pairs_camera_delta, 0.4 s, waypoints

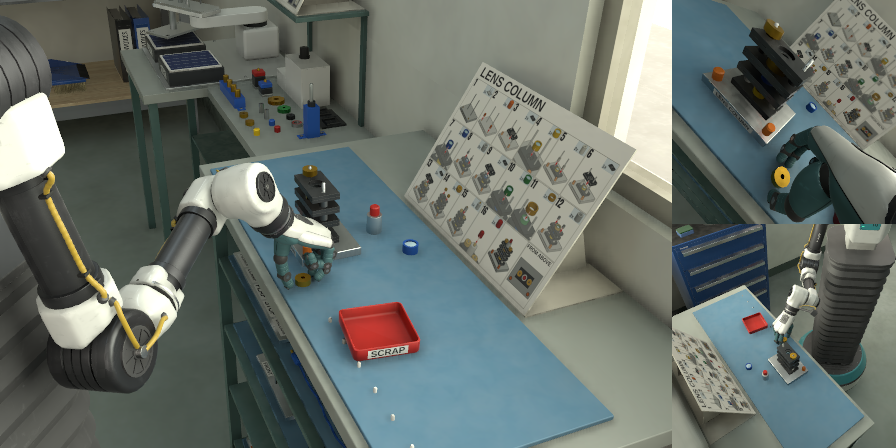R -55 85 1231, -1 86 51, 81 -29 52, 36, tips 15 21 124, 24 72 125, 6 72 125, -10 41 66, -22 40 59. Base. Camera 1593, 1 -86 -51

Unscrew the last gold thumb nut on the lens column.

position x=+1 y=-7 z=-3 grip=-1 thumb thumb_x=+0 thumb_y=+1 thumb_z=+0 index index_x=+0 index_y=+1 index_z=+0 middle middle_x=+0 middle_y=-1 middle_z=+0 ring ring_x=+0 ring_y=+0 ring_z=+0 little little_x=+0 little_y=+0 little_z=+0 | base forward=+0 left=+0 turn_left=+0.0
